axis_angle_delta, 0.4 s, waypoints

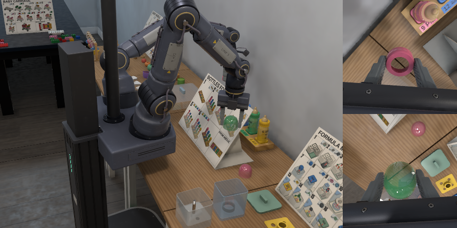R 314 -320 272, 0 0 -100, 72 -70 0, 55. L 669 170 213, 0 0 -100, -84 -54 0, 48. Base. Camera -496 -1265 954, 44 76 -47, 87 -49 3

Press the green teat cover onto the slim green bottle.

right position: 9.6 4.4 2.9; rotation: 0.75 0.60 0.29 0.2; gripper: 4.7
left position: 0.0 -2.3 -0.6; rotation: 0.01 0.00 1.00 34.2; gripper: 4.0
base: 0.0 0.0 0.0
